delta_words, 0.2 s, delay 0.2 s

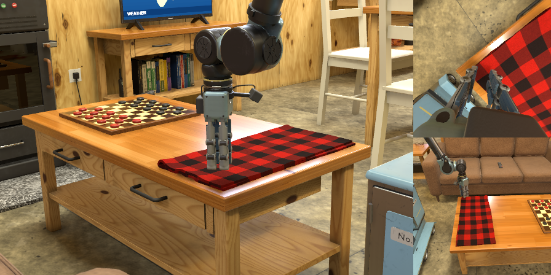R 18 387 1188, 0 100 0, 18 0 98, 30. Camera 903, -1 27 96, 100 3 0

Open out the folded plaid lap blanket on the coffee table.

R right 5 down 39 near 6 ccw 6 close 3
